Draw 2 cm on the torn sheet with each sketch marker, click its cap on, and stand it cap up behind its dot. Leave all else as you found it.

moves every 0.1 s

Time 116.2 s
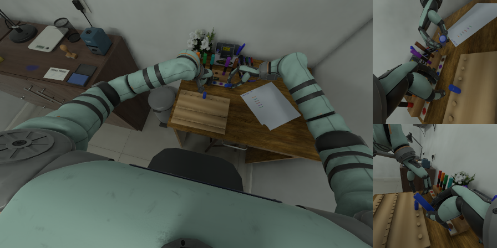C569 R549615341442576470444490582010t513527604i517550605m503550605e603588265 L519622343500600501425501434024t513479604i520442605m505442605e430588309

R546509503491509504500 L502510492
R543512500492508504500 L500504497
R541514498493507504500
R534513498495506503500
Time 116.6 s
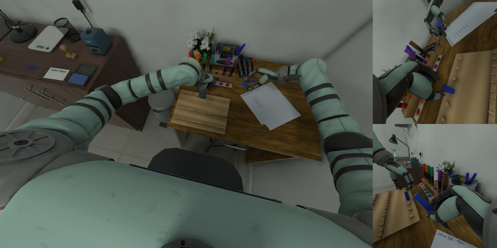C569 R569621342433567468455497589010t513527604i517550605m503550605e606586263 L519625341500600500425500434024t513479604i520442605m505442605e430590308

R524510498496504502500t500512497
R514507498
R506504499499501500500 L499499499
R501501499
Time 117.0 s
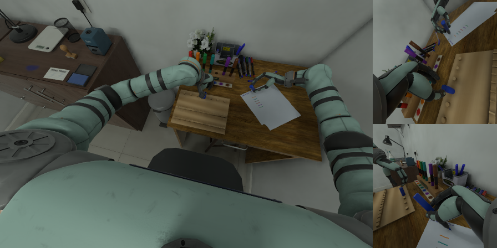C569 R577625342430564469459500591010t512527605i517550605m503550605e606586264 L519625341500600500425500434024t513479604i520442605m505442605e430590308

R500499499500501499500
hold
hold
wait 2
R498498499
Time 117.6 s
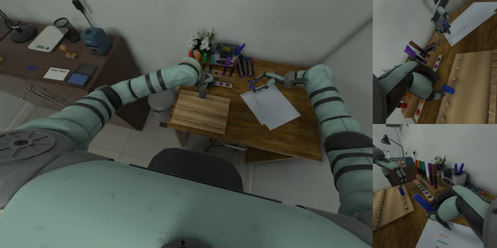C569 R577625342430565469459500591010t512527605i517550605m503550605e606586264 L519625341500600500425500434024t513479604i520442605m505442605e430590308

R497498499 L498498500
hold
L499499499
R499498499
hold
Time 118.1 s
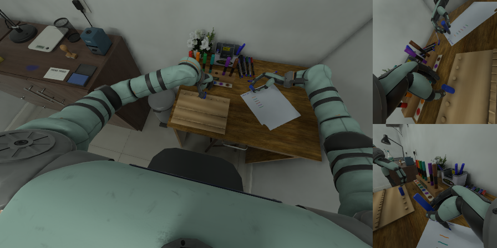C569 R576625342430565469459500591010t512527605i517550605m503550605e606586264 L519625341500600500425500434024t513479604i520442605m505442605e430590308

R499500499
R499503498 L499500499
R498505498 L499503499
R497505498 L500506499
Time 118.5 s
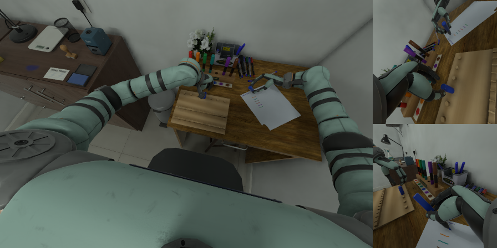C569 R576626342430565469459500591010t512527605i517550605m503550605e606587264 L519626341500600500425500434024t513479604i520442605m505442605e430590307

R496504498 L500508499
R496503497 L500509499500501501500
R495501497 L500509499
R493499497 L500508499500500500500
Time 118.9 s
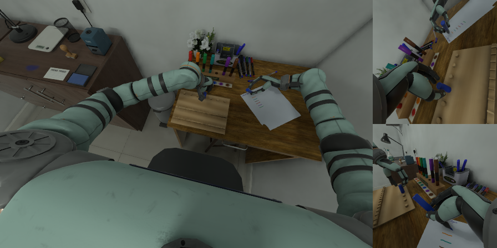C569 R575629341430565469459500591010t512527605i517550605m503550605e605588263 L519631341499600500424500435024t513479604i520442605m505442605e430592306

R492499496 L499507499
R492499495 L499504499
R491498495 L499501499
R492498496
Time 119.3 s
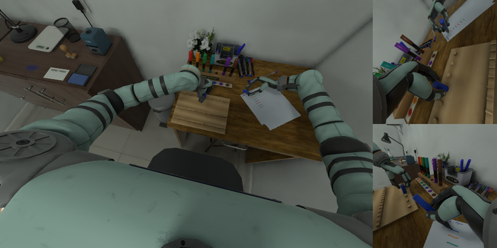C569 R571629340431565469459500591010t512527605i517550605m503550605e606590261 L519633341500600500425500434024t513479604i520442605m505442605e431593305

R494496497
R497493498
R499490498
R499486499
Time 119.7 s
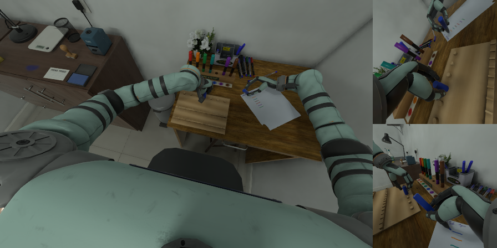C569 R570627339430565469459500591010t512527605i517550605m503550605e607590260 L519633341499600500425500434024t513479604i520442605m505442605e430593305

R499486499 L500499499
R499492499
hold
hold
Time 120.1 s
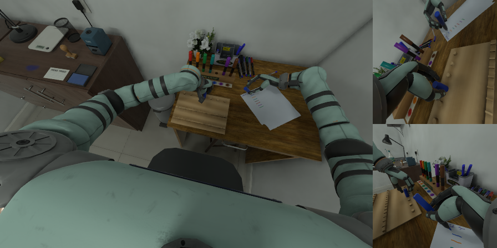C569 R570624339430565469459500591010t512527605i517550605m503550605e608589259 L520633341499600500425500434024t513479604i520442605m505442605e431593305

R498496499503499498500 Lt500495500i500504500m500505500
R497493499507498494500 L498498499
R495490498512497489500 Li500504500m500506500
R493488497517496486500 Lt499496500i500505500m500506500
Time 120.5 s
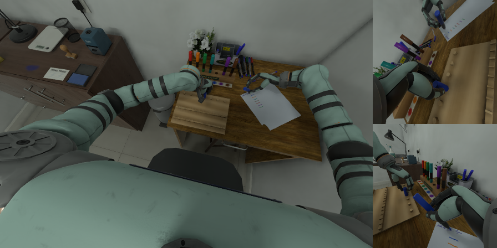C569 R569622339438574475457494590010t512527605i517550605m503550605e609588257 L519633341499600500425500434016t513475604i520445605m505446606e430593305

R492485496522495482500 Lt499496500m500506500
R490483496526495479500t500513495i500493498m501497499 Lt500496500i500505500m500506500
R489483495528494477500 L500496499t500501500i500505500m500500499
R489484495528494477500 L499493499t500498500i500501500m500502499
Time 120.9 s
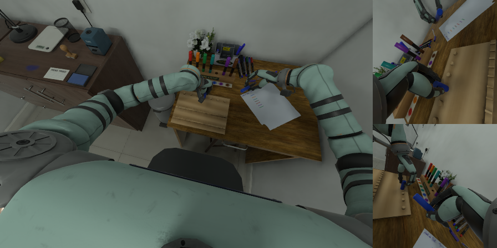C569 R566617339461592499447479582010t512527604i517550605m503550605e613589250 L519633341499600500425500434011t513474605i520449606m506450606e430593306

R490485495527494478500 L499489499t500492498i500501499m500504498
R490488495527494477500 L500484499t501487496i499502498m500506498
R489491496528494477500t502512496m500495498e491517485 L502476499t501489497
R489494496528494477500e487521484 L505468499t501491497
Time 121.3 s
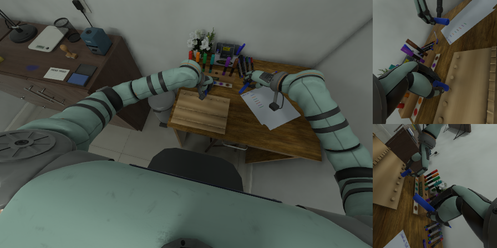C569 R563611338497591542428469562010t511528604i518550606m504551606e613594242 L520626341499600500424500434010t513472604i520449605m506450606e431590308

R491497496527494477500e486521482 L509460499t500492498i499504499
R491500496527494477500e485520480 L513452499
R491501496528494477500 L516446498
R491501496528494477500 L518443497
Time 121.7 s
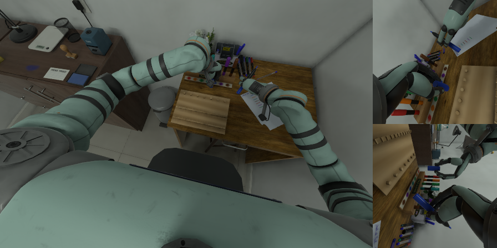C569 R560610338519562576413475542010t512528604i518550606m504551606e606603233 L525606341500600500424500434010t513473605i520449605m506451606e437581315

R492501496528495477500 L521444498
R493502497527495477500 L525448498
R494502498524495480500 L532458497
R495501498520496483500 L538468496
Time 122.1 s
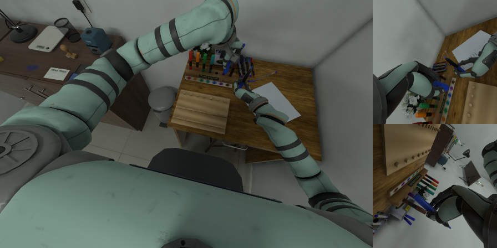C569 R557610338526520595404492528010t512528604i518550606m504551606e601608226 L537585340499600500425499434010t513473605i520449605m506451606e450567322

R496500498515497488500 L541480496
R497500498509498493500 L540490496t500489497i500504499e540491494
R498499499505499496500 L531495496500500499500t500488496i500505499m499506497
Rt502511497 L519497497
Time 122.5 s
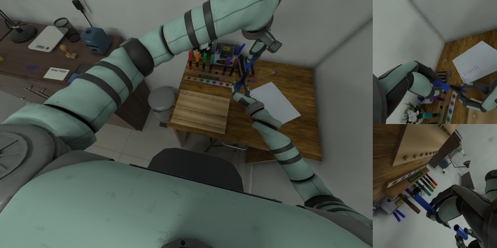C569 R555610337524502597403500524010t512528604i518550606m504551606e598609223 L552579339499600499424499434009t513472605i520449605m506451606e467560320

L508499499
hold
Lt500492498i499504499m500505498
hold
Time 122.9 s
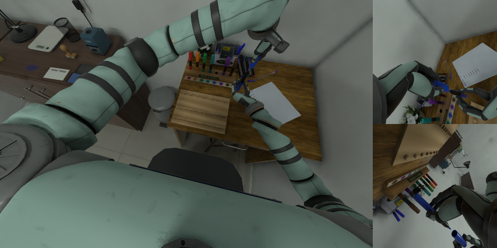C569 R555610337524501597403500524010t513528604i518550606m504551606e599609223 L556579339499600499424499434009t513472604i521449605m505451606e469560319

hold
L498500499501500499500
L497503500501500498500
L496508500501500498500
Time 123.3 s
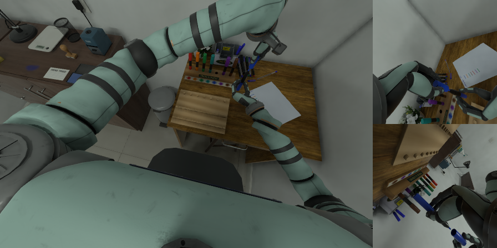C569 R555610337524501597403500524010t513528604i518550606m504551606e598609223 L556580339501600500424501434009t513473605i520450606m506451606e468561319

L497512500501500498500
L498512500
L499509499
hold
